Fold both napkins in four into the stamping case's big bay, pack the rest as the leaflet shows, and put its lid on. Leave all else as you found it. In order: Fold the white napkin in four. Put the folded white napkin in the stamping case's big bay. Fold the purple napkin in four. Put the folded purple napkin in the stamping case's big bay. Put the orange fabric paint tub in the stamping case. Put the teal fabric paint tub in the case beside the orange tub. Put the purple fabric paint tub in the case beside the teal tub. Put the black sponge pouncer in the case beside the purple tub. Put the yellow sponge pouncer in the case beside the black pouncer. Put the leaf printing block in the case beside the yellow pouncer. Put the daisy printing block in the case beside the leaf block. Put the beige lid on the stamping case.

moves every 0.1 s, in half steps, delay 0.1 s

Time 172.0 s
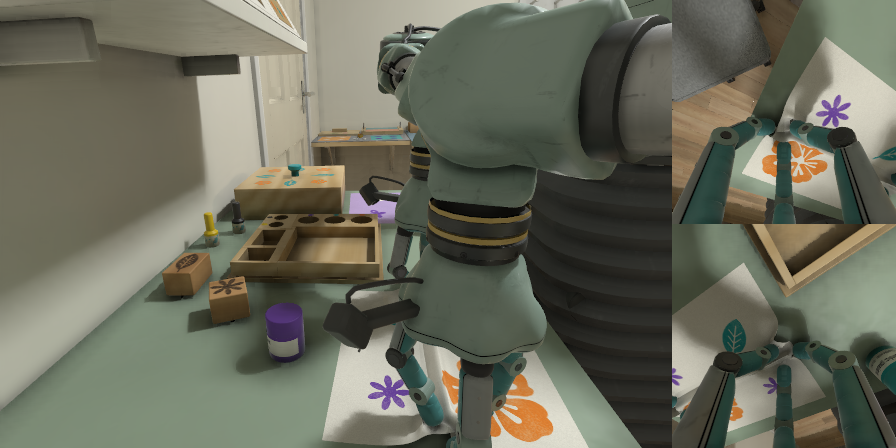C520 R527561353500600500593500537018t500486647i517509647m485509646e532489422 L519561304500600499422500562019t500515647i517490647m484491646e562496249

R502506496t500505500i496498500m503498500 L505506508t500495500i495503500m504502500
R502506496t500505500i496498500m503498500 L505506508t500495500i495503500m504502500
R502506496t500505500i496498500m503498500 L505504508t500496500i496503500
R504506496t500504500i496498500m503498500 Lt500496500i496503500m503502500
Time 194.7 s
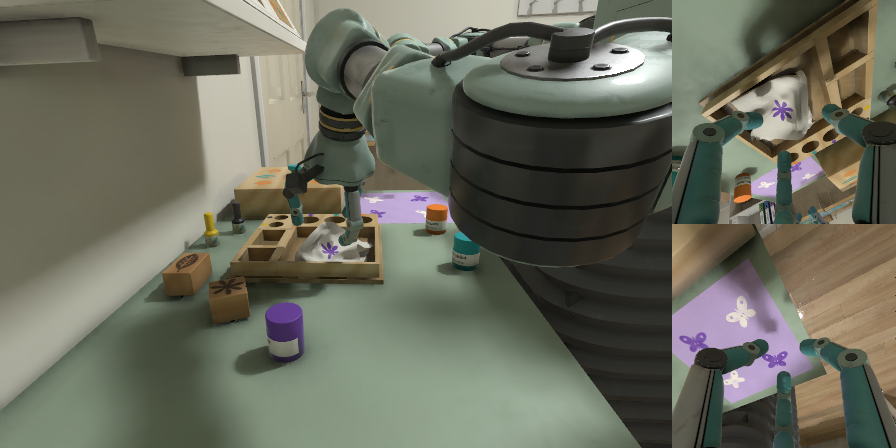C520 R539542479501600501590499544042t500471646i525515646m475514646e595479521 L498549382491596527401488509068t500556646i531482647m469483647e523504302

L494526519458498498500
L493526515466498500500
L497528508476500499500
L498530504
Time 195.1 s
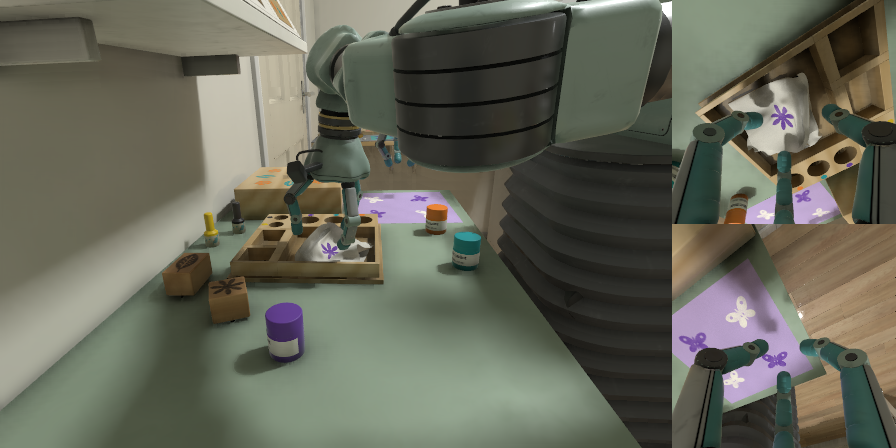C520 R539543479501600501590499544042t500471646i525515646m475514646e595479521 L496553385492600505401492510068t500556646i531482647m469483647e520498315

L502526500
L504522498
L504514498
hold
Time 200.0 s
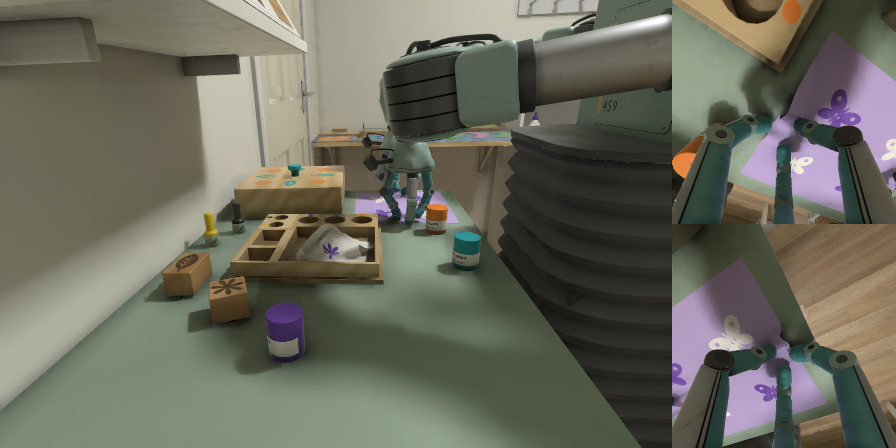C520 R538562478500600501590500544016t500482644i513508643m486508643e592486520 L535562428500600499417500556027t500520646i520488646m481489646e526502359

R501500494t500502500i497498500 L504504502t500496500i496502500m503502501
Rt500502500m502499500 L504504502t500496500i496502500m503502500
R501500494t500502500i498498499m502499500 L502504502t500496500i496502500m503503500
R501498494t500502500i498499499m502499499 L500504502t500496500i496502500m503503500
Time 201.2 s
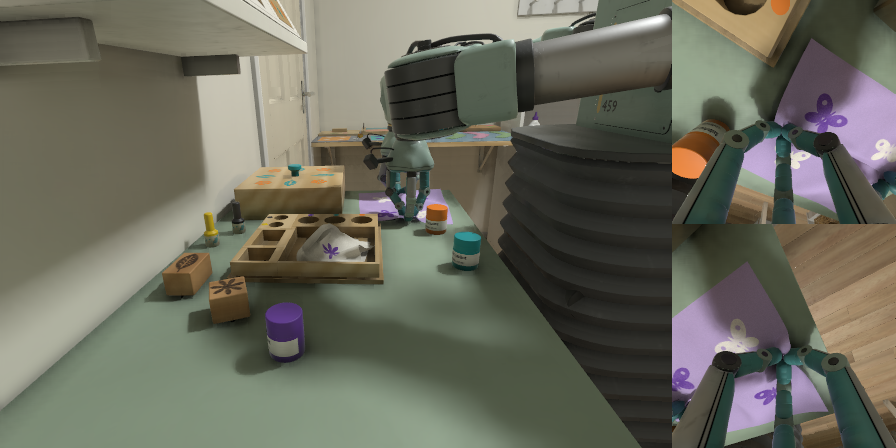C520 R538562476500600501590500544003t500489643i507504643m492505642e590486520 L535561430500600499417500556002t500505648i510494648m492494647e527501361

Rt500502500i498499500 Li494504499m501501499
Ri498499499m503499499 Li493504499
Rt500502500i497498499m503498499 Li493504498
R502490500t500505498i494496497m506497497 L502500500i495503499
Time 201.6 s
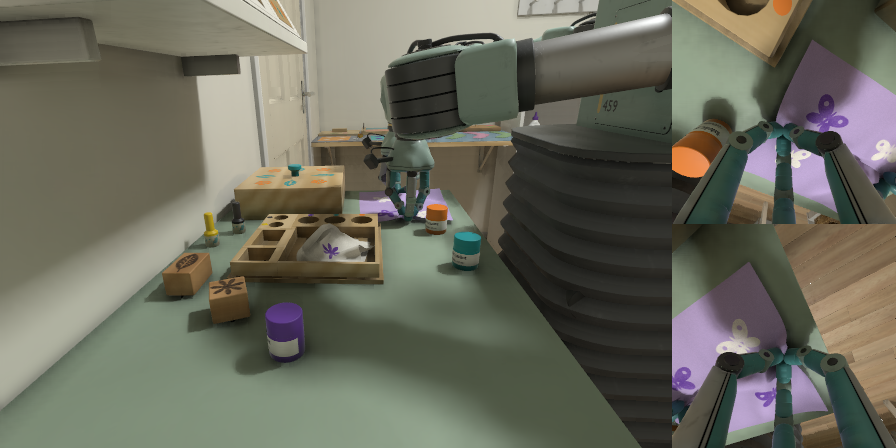C520 R538562476500600501590500544001t500490644i507504643m493504643e591486520 L535561429500600499417501556001t500507647i508496648m492495647e527501361

R502478500i493496497m506497497 L502488500t500496498i493504496m506504497
R502462498t500506498i493496496m507497497 L502472500t500492496i488507492m511506494
R500448498i493496496m506497497 L502452496t500488493i483510488m515509490
R502444496t500506497 L503444494
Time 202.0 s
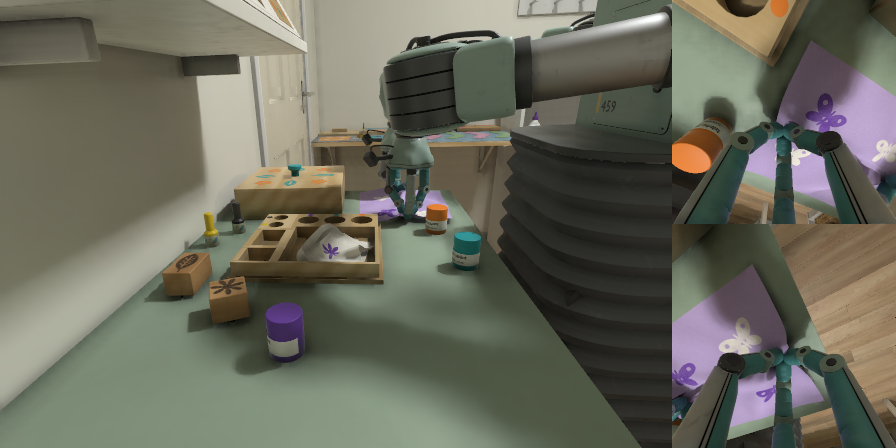C520 R538557476500600501590500544000t500491644i506504643m494503642e591485520 L535558430500600499417501556000t500507647i507496648m493496646e526499361

R502448496t500506497i492495496m507497497 L504446496m514508491
R502462496 L504462498
Ri492494495
Rt500507497i491494495m507496496
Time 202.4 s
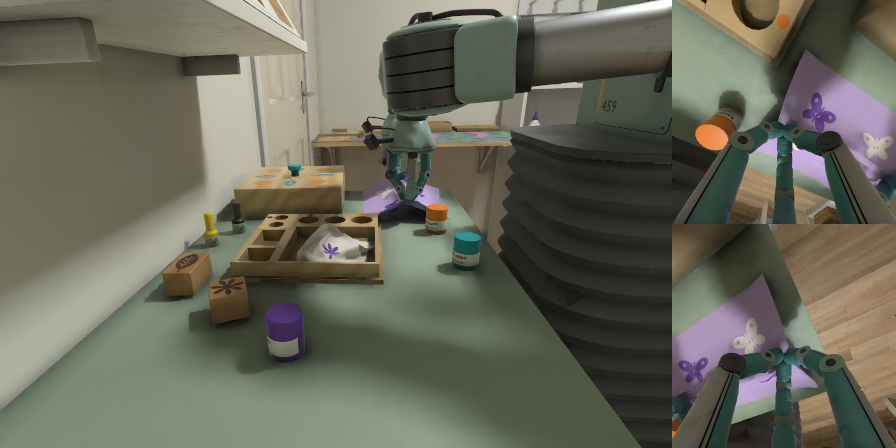C520 R538551476500600501590500544000t500491645i506504644m495503643e592482520 L535552429500600499417501556000t500507647i507496648m494497646e526494360

hold
hold
R502496498t500508496m508496496
Ri490494494
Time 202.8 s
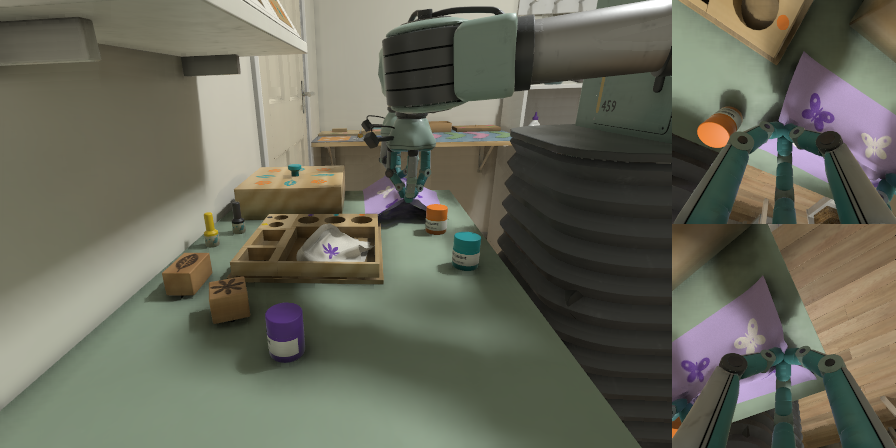C520 R538551476500600501590500544000t500491645i506504644m495502643e592482520 L535551429500600499417501556000t500507647i507496648m494497646e526494360

hold
hold
Rm508496495
hold
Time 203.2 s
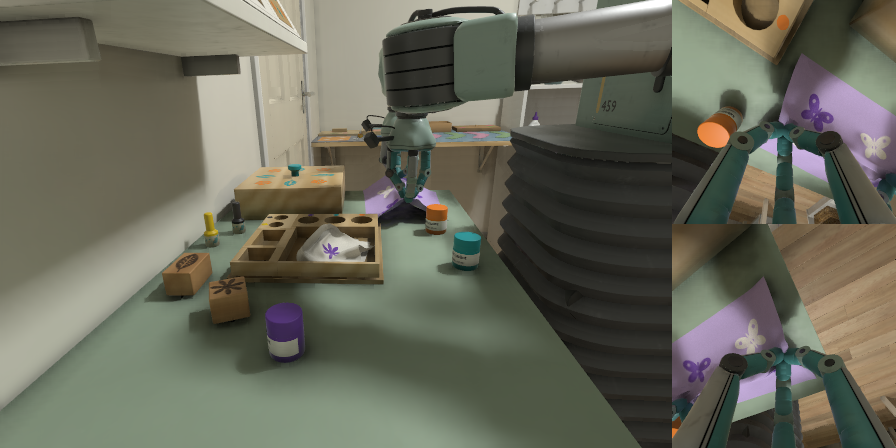C520 R538551476500600501590500544000t500491645i506504644m495502643e592482520 L535551429500600499417501556000t500507647i507496648m494497646e526494360

hold
hold
R510484497500500496500 L510482497500502496500
R522468496499502492500 L520466496499502492500e500490502
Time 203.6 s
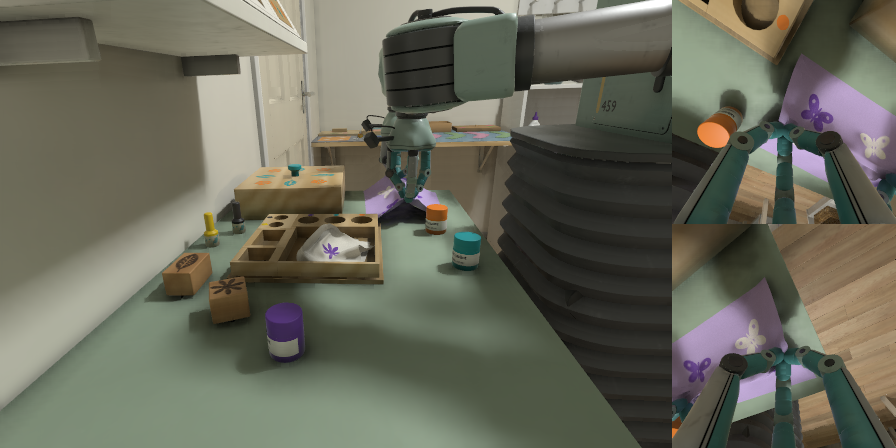C520 R538550476500600501590499544000t500491645i506504645m495502644e592482520 L535551429501600499417501556000t500507647i507496648m494497646e526494360

R540446496499502486500e510472501 L536444494499502486500e501482506
R558432494498502480500 L554432492498502480500
R575426490497502472500 L573426490497502472500
R591432488496502466500 L589432487496502466500
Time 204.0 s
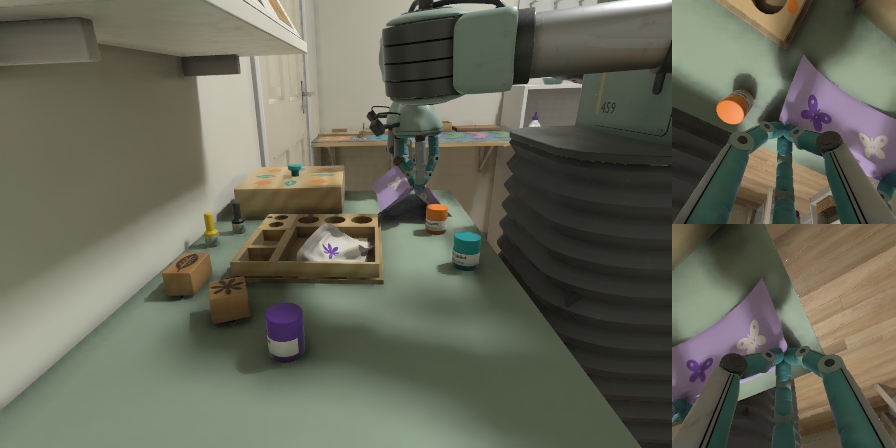C520 R546541475510600499590492543000t500491645i506504645m495502644e594478520 L543542429510599498419510557000t500507647i507496648m494497646e526491361

R603444487496502462500 L601442485496502462500
R611456486498502460500 L609452485496502460500
R615472486498502464500 L615470486496502464500
R619488486499502468500 L619486488497502468500e514558521
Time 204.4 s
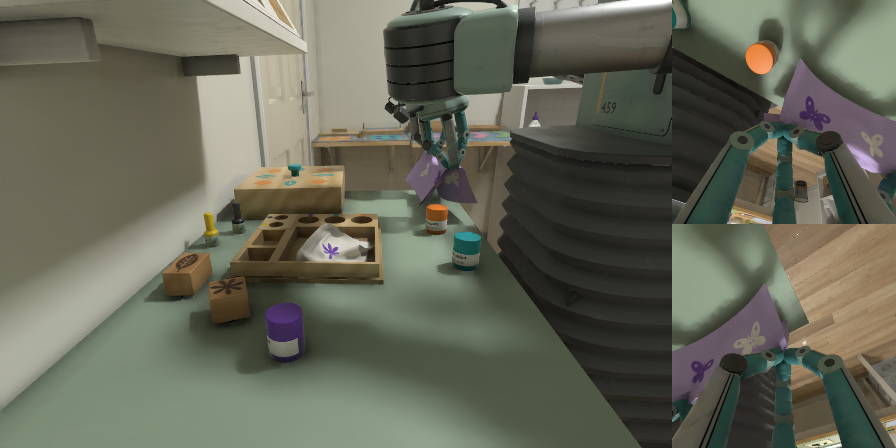C520 R563534473529596497587474542000t500491645i506504645m495502644e598476522 L560534427530595496423527558000t500507647i507497648m494497646e527493363

R621502485497502472500 L621502487497502474500e521574526
R617514486498502476500 L615514486498502478500
R595534488498502482500 L592536490500502482500
R567552489501500486500 L562556494
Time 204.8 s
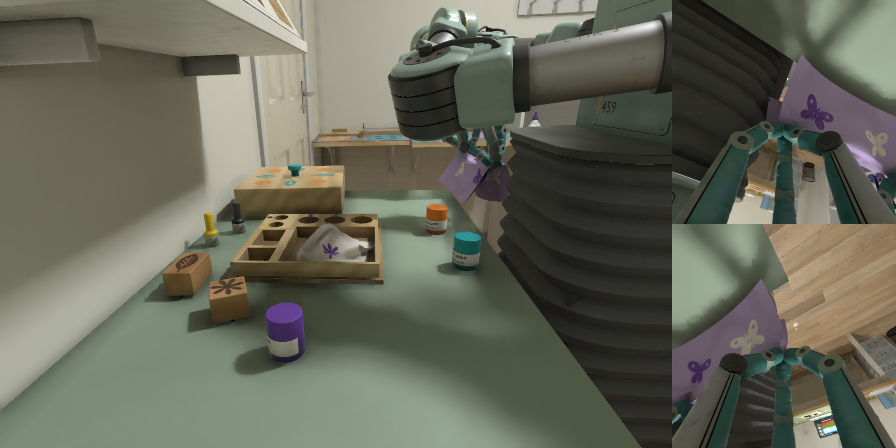C520 R582536471542591496583464541000t500491645i506504645m495502644e606479524 L579535425542591494428537558000t500507647i507497648m494497645e530504367

R521564494 L516566498499500492500
R482564498 L476564500500500496500
R446552502 L440552504
R424538504 L418536505
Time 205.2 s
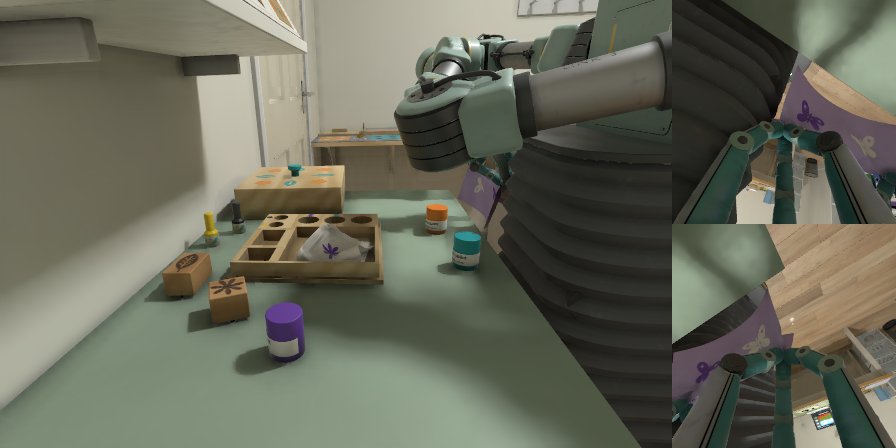C520 R582546471546589496582460542000t500491645i506504645m495502644e603483523 L578546425545589494429540558000t500507647i507497648m494498645e531511365

R412524507e432492481 L408524506
R405514510e429484477 L402516504
R401510512 L400512506
R399508513 L398510507
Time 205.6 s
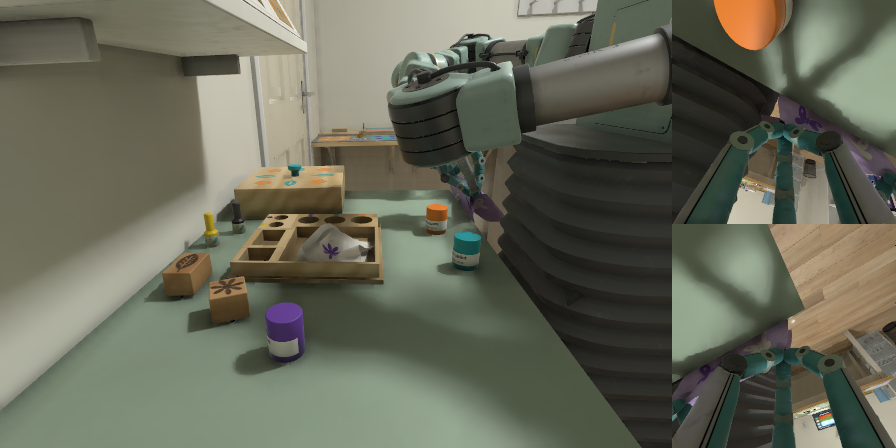C520 R567549473546589496582460542000t500491645i506504645m495502643e592481520 L563550427546589494429540558000t500507647i507497648m494498645e528508361

R403506510 L402506508
R408504510t500508496 L408506510
R412506507 L415506511
R416506507 L420508508e506480521
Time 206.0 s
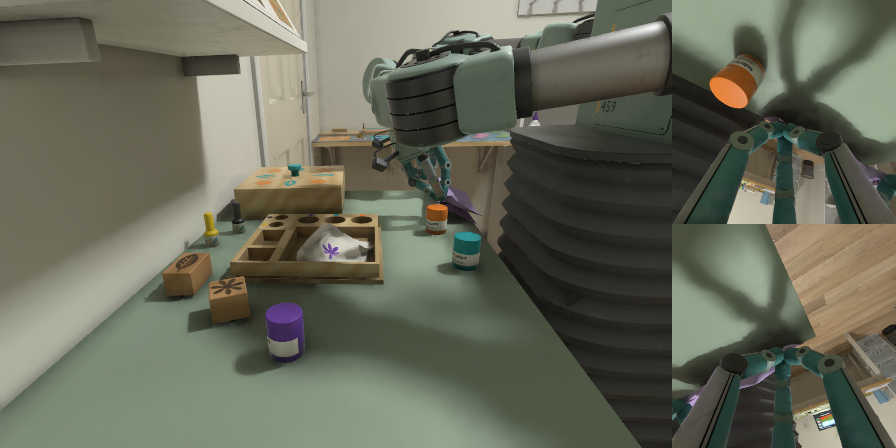C520 R552551475546589496582460542000t500492645i506504644m495502643e581480515 L547551428546589494429540558000t500507647i507497648m494498645e527502362

R426506506 L428508505
R440504502 L442506502
R462502500 L462504500
hold
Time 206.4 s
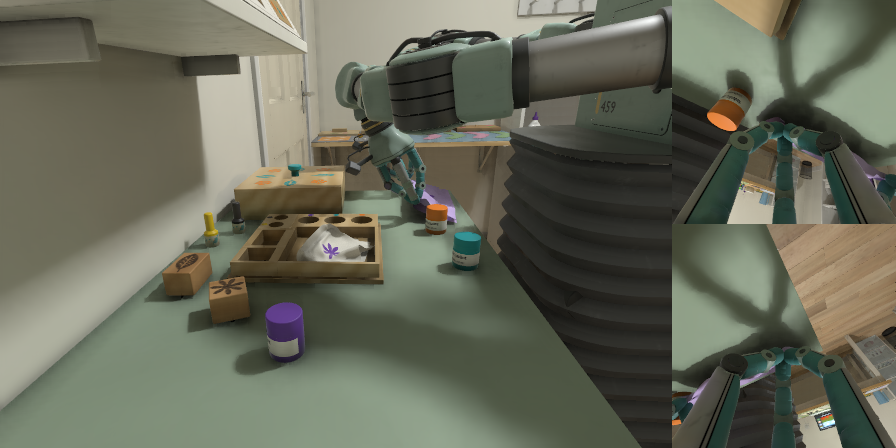C520 R541552476546589496582460542000t500491645i506504645m495502643e574479511 L537553430546589494429540558000t500507647i507497648m494498645e528500365

hold
hold
R502496498
hold
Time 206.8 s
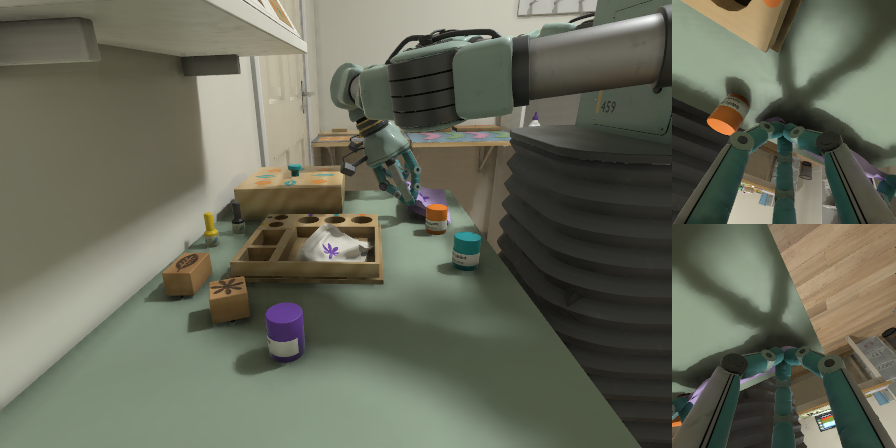C520 R540552476545589496582460542000t500491645i506504645m495502643e573479511 L536553430545589494429540558000t500507647i507497648m494498645e528499365

hold
hold
hold
Ri491494494m508497496 Lt500489494i484508489
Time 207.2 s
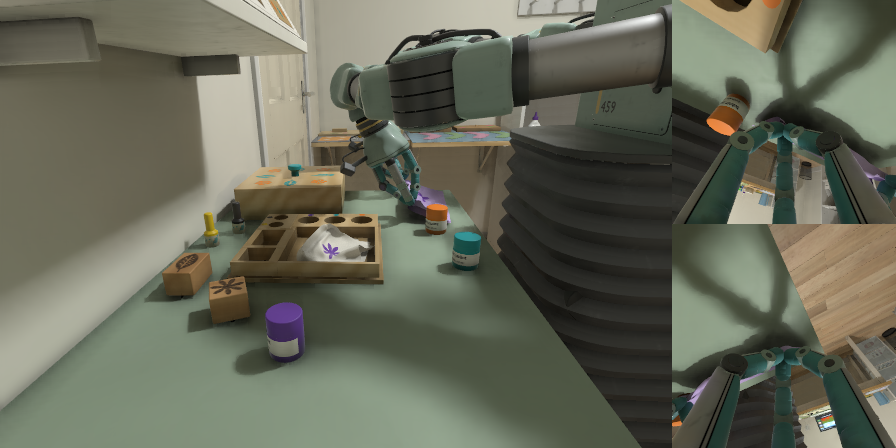C520 R540552476545589496582460542000t500491645i506504645m495502643e573479511 L536553430545589494429540558000t500507647i507497648m494498645e528499365

Rt500498499i500499498m499502499 Lt500498497i493503494m504501496
Rt500482501i516508501m483511502 Lt500513500i508495498m491493500
Rt500478501i525513502m474516503 Lt500517500i516490499m482488501
Rt500476501i523513502 Lt500522501i518489500m480488502
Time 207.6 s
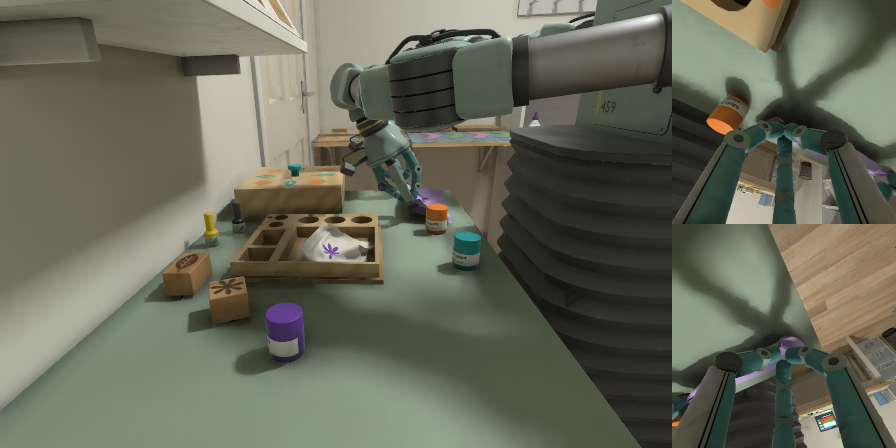C520 R540552476545589496582460542026t500477646i518510645m482510645e573479511 L536553430545589494429540558014t500516646i513493646m487493645e528499365

Lt500513501i513492501m487493502
Rt500493500i506504500 Lt500506500
Lm499499500
Rm499501500 L502496498
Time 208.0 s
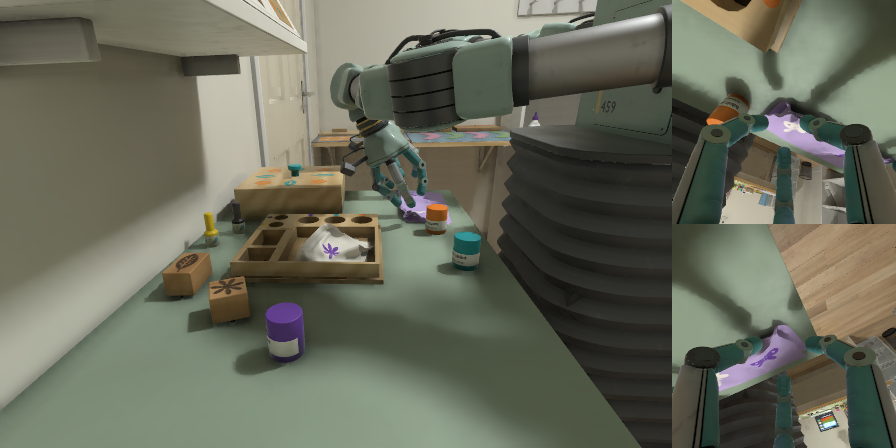C520 R540552476545589496582460542057t500463646i532518646m469518647e573479511 L536553430545589494429540558042t500529646i525485647m475486647e528499365

R498496498 L500496498
R496492498 L496494498
R492488499 L494488499
R492482499500500502500 L494480499500500502500
R496472498501502508500 L498470498501500510500
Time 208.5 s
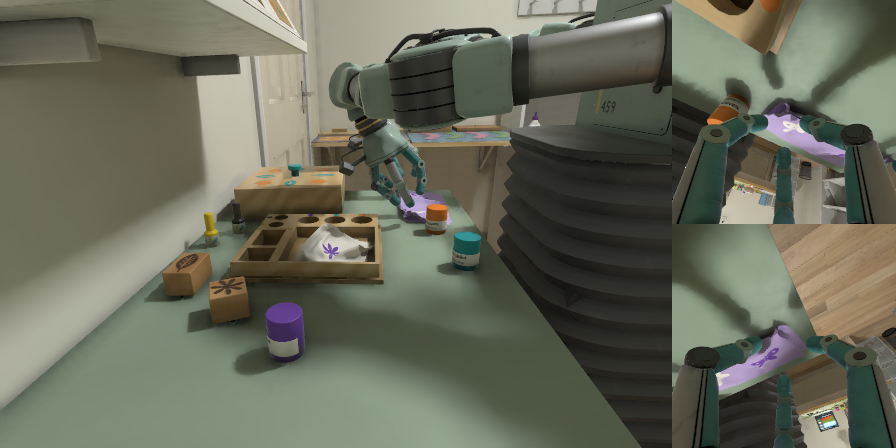C520 R539551476545589496582460542057t500463646i532518646m468518647e572479510 L535552430545589494429540558042t500529646i525485647m475485646e528498366

R502464498502502518500 L502462496502500518500
R507458493503504530500 L507456485503500530500
R510462485506506536500 L509454467506500534500
R511476467508518535500 L504462427505500532500
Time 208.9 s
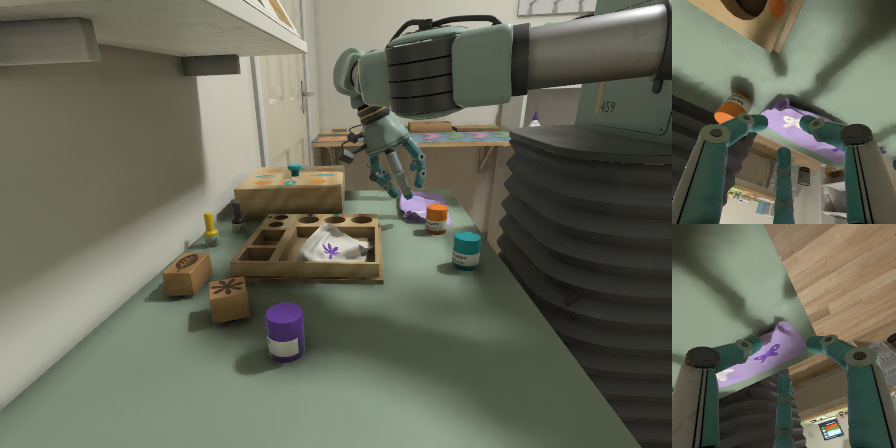C520 R539546476536593497586469540057t500463646i532518646m468518647e579477514 L534547429536593495425532559042t500529646i525485647m475485646e526494362

R509492449511528529500 L499472392506500523500
R507506435511536525500 L494480368506500519500e466506363
R505512431510540523500 L493486360506500515500e473506358
R506514427508542521500 L495488358506500515500e483506357
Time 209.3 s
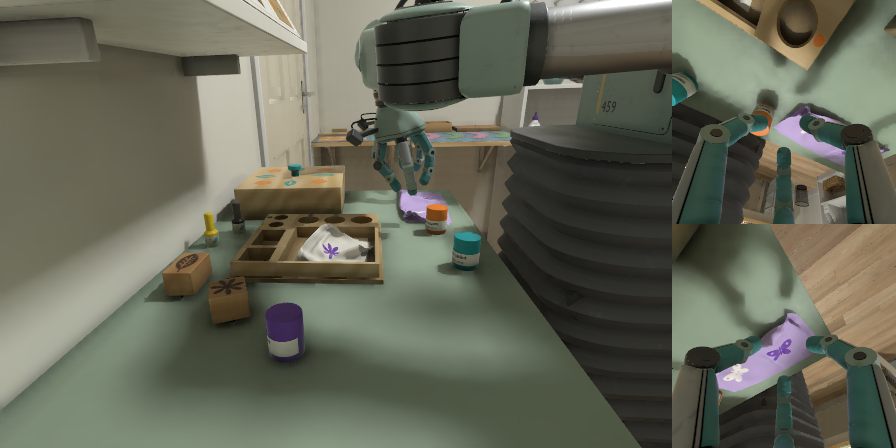C520 R539546468519598499595482525057t500463646i532518646m468518647e580478515 L533543413522598499422518559042t500529646i526485647m475485646e520493341

R509514429506542521500 L495488358505500514500
R509512429504542522500 L495486358505500514500
R507512433504540520500 L493486360505500514500
R504510445502532516500 L491486360504500516500
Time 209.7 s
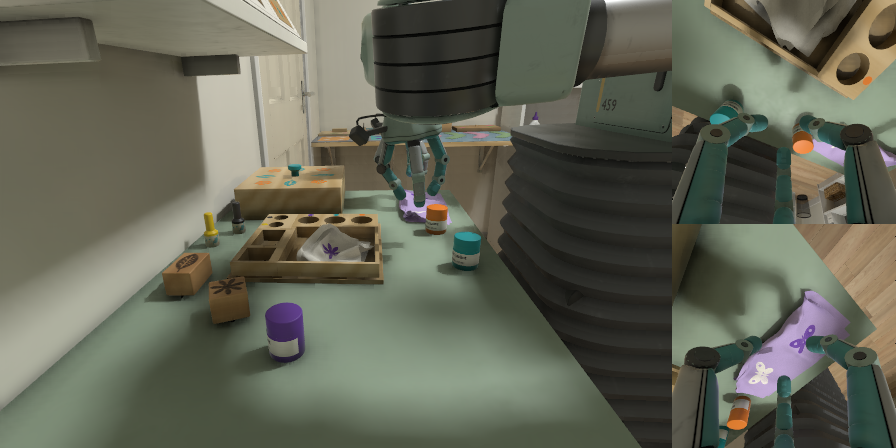C520 R540548457507600500600493502057t500463646i532518646m468518647e577481513 L531541391514599502420510560042t500529646i526485647m475485646e519493317

R504506459501524512500 L489486360504500516500
R501502476 L491486358503500514500
L493484356505498514500
L495484356505500514500e566496346
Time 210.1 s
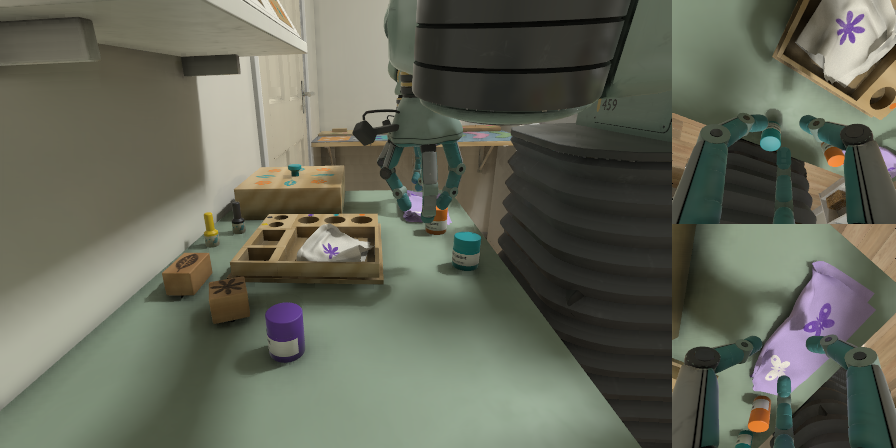C520 R540550451501600500599499489057t500463646i532518646m468518647e574483512 L529539369505600505420501560042t500529646i526485647m475485646e525490294

L495484354506500515500
L495486354506500515500
L493486356504498516500
L493488360503498514500
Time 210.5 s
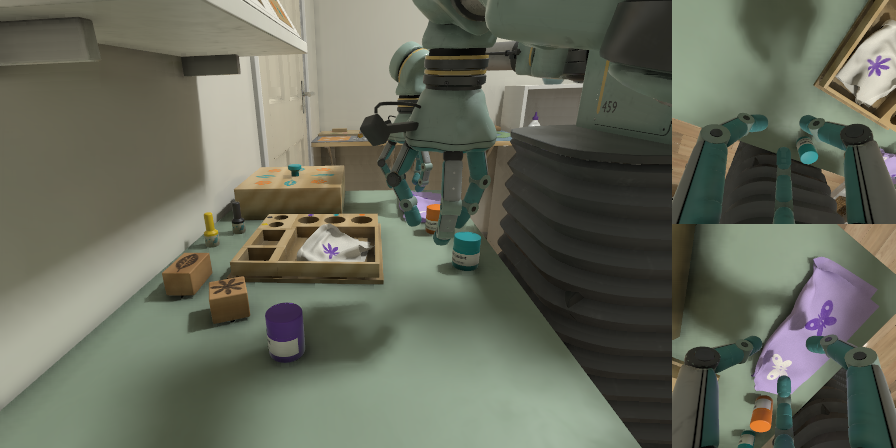C520 R540550450501600500599499489057t500463646i532518646m468518647e574483512 L527537346497600509420492559042t500529646i526485647m475485646e539490269

L494488370503500514500
L495490396503500512500
L496492426503500508500
L498494460
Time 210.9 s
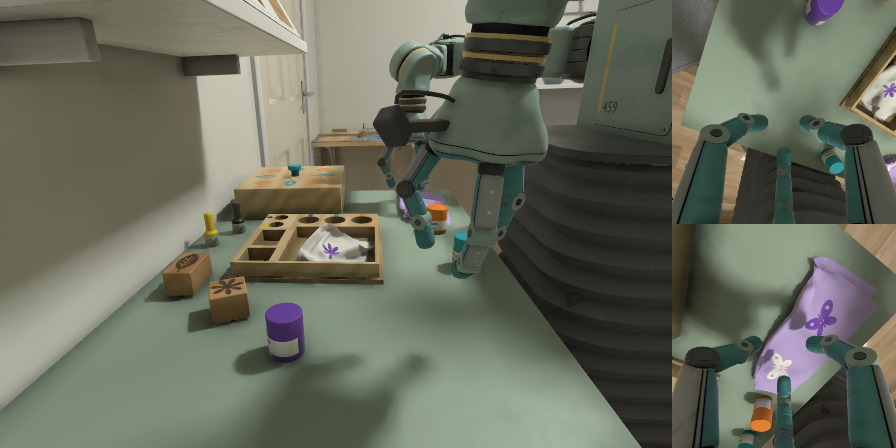C520 R540550450501600500599499489057t500463646i532518646m468518647e574483512 L526536326489599511421485559042t500529646i526485647m475485646e555489253

hold
hold
hold
hold
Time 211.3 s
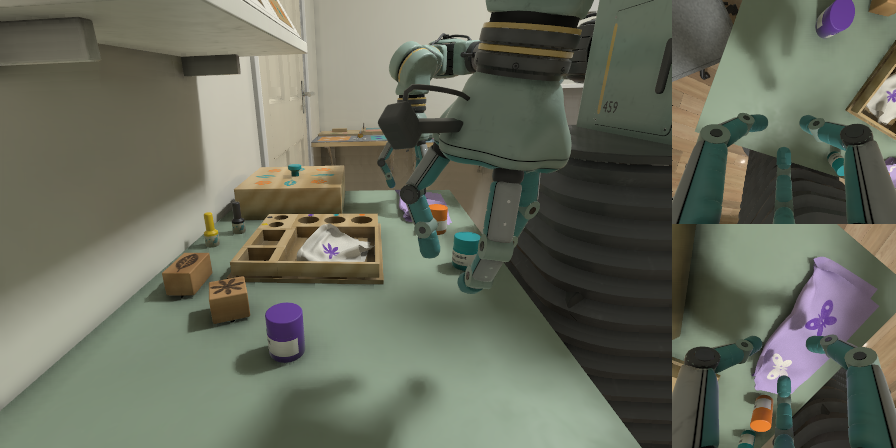C520 R540550450501600500599499489057t500463646i532518646m468518647e574483511 L525535323489599512421484559042t500529646i526485647m475485646e558488251

hold
hold
hold
R502498502
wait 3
R508508499502502500500
R514518497502504500500
R518534496
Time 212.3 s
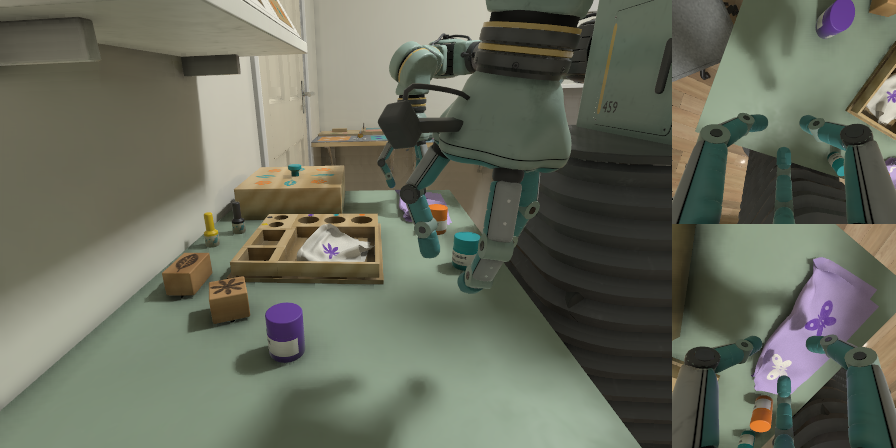C520 R540550451501600500599499489057t500463646i532518646m468518647e574484511 L525535323489599512421484559042t500529646i526485647m475485646e558488251

R516542496500504500500
R510544499e498522498
R506540499e496518496
R502532500
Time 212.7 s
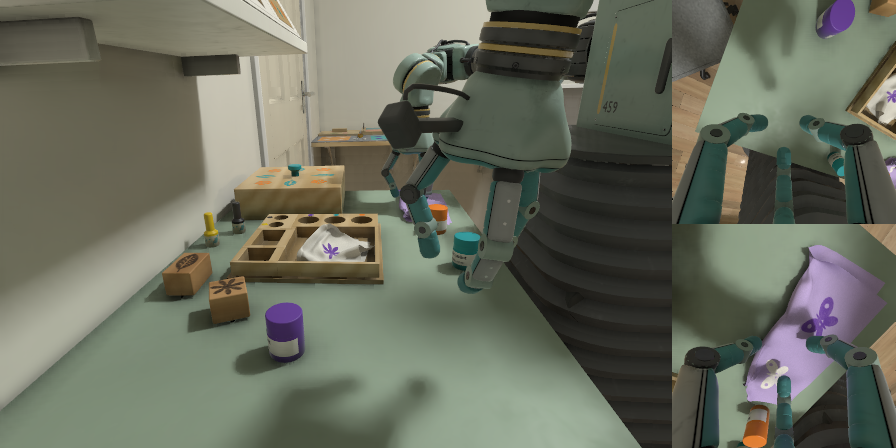C520 R542557450501600501599499486057t500463646i532518646m468518647e574487511 L525535323489599512421484559042t500529646i526485647m475485646e558488251

R504522498
R502512498
hold
hold
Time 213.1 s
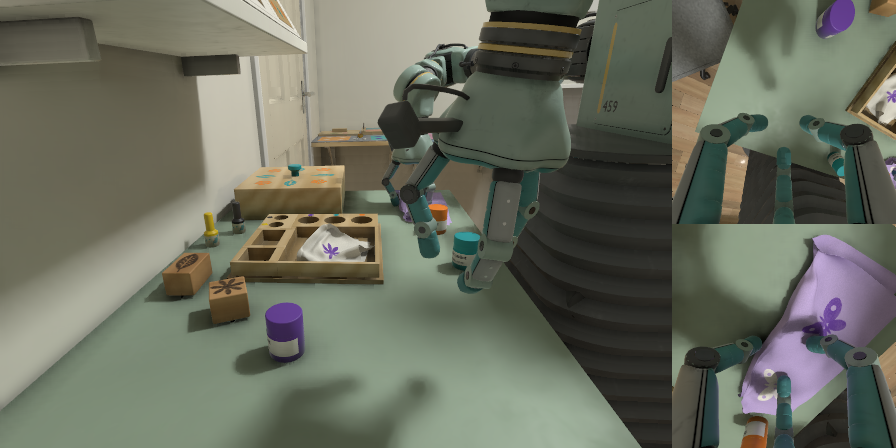C520 R542561450501600501599499486057t500463646i532518646m468518646e573489511 L525535323489599512421484559042t500529646i526485647m475485646e558488251

hold
Rt500488500i491495500m508495500
Rt500481500i492495502m508495502
Ri492495502m508495502
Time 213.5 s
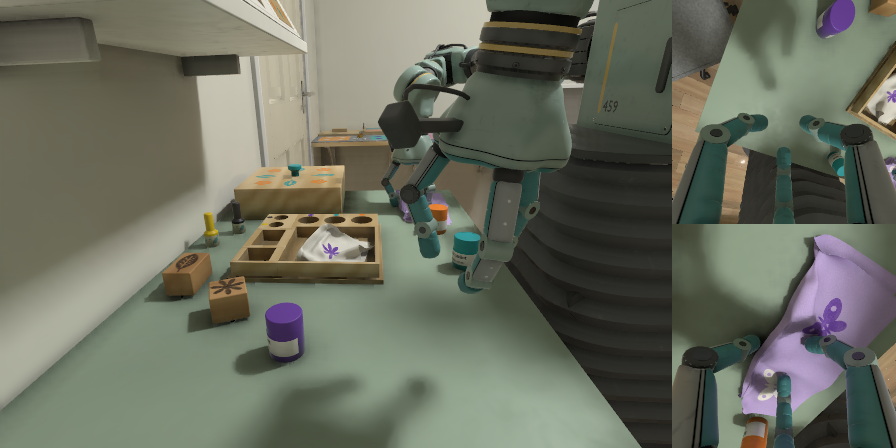C520 R542561450501600500599499486057t500453647i527516647m473516647e573489511 L525535323489599512421484559042t500529646i526485647m475485646e558488251

Rt500491500i492495502m508495502
Ri491495501m509495501
Ri490494500m510494500
Ri489494498m511494498
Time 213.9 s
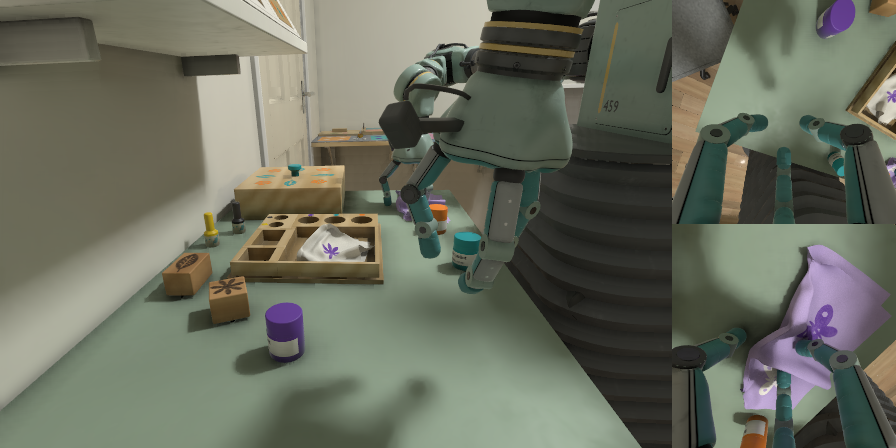C520 R542560450501600500599499486048t500444647i518510649m482510649e573488511 L525535323489599512421484559042t500529646i526485647m475485646e558488251

Ri488493497m512493497
hold
hold
Rm503499499
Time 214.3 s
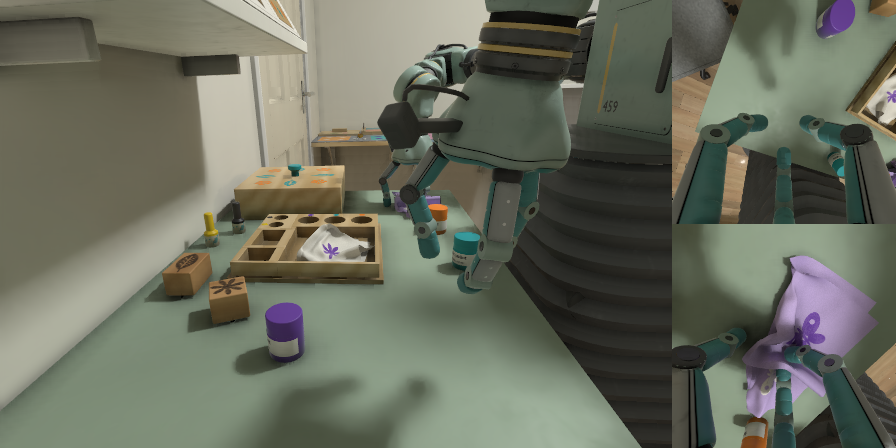C520 R542561450501600501599499486033t500444647i508504646m492504646e573489511 L525535323489599512421484559042t500529646i526485647m475485646e558488251

Ri497499499
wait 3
R502486502
R502472502
R502452500
R502436496
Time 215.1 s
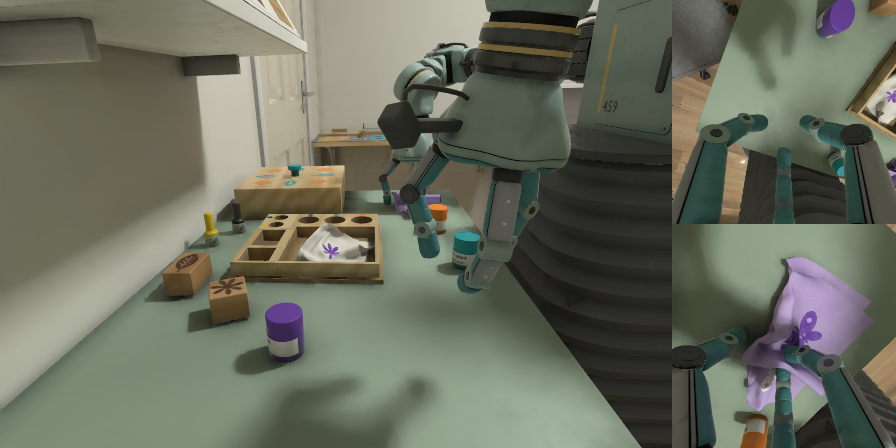C520 R542558450501600501599499486033t500444647i508504646m492504646e574487511 L525535323489599512421484559042t500529646i526485647m475485646e558488251

R497420492500498502500
R495408486500496500500
R487398475494494501500
R482392464488496501500
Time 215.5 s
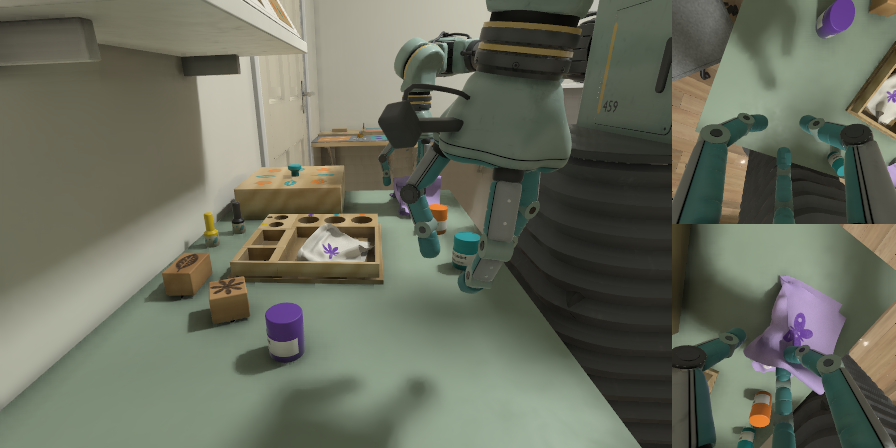C520 R541544448501600500599500488033t500444647i508504646m492504646e573480511 L525535323489599512421484559042t500529646i526485647m475485646e558488251

R473396449480496502500
R465404435472498503500
R453424418464498504500
R446442407458500504500
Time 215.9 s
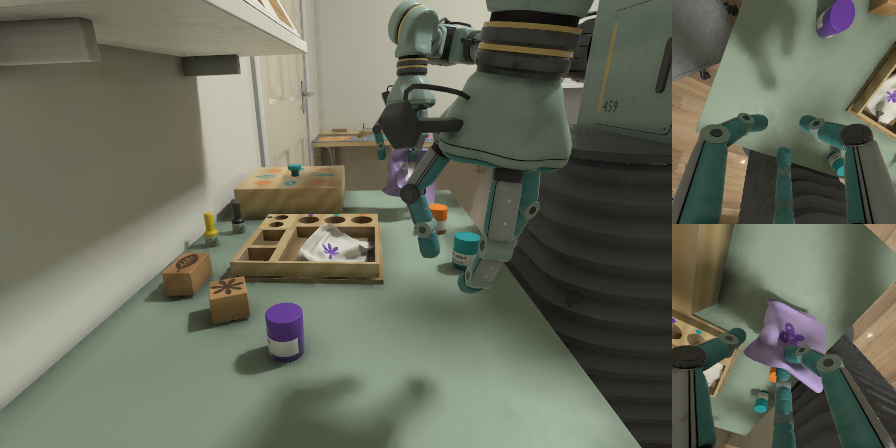C520 R535529438499599487599500490033t500444647i508504646m492504646e570475508 L525535323489599512421484559042t500529646i526485647m475485646e558488251

R441466400456500505500e459524472
R441482396454500505500
R439492394454500505500
R437496394454500505500
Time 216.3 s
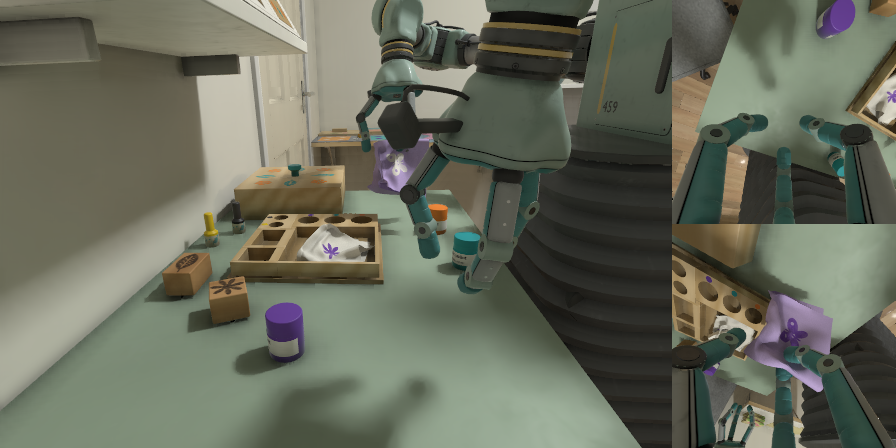C520 R526525421497593464600499490033t500444647i508504646m492504646e563480503 L525535323489599512421484559042t500529646i526485647m475485646e558488251

R436498392454500505500
R436500390454502505500
R440504390456502507500
R444508391458502506500
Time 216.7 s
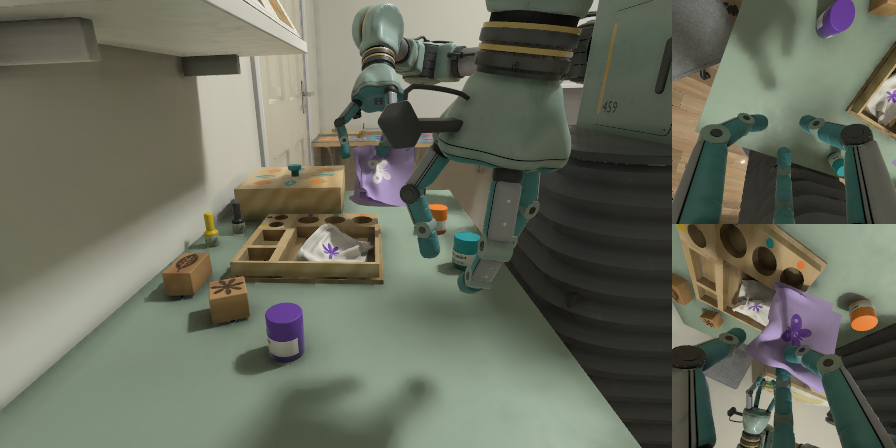C520 R515525403495581442599499490033t500444647i508504646m492504646e555490496 L525535323489599512421484559042t500529646i526485647m475485646e558488251

R447510393463502508500
R449510395467502508500
R451510395471502507500
R453510394473502507500
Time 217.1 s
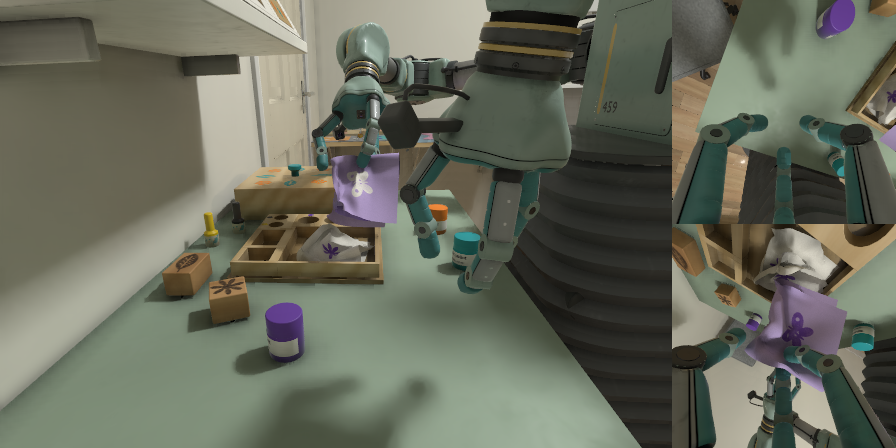C520 R506526385492569428599501490033t500444647i508504646m492504646e548500486 L525535323489599512421484559042t500529646i526485647m475485646e558488251

R455510394473502509500
R455512398473502509500
R463512413479502506500
R471508435483502506500
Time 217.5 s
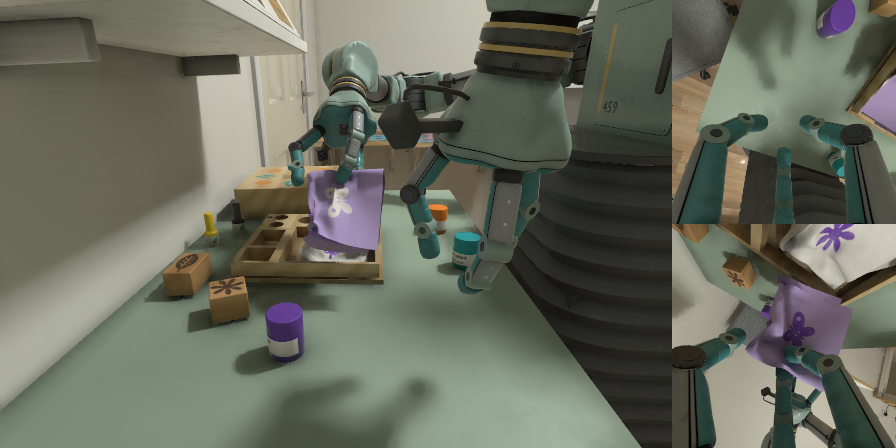C520 R498528368489558419599503489033t500444647i508504646m492504646e543508474 L525535322489599512421484559042t500529646i526485647m475485646e558488251

R482502462
hold
R499498494 L502496502
hold
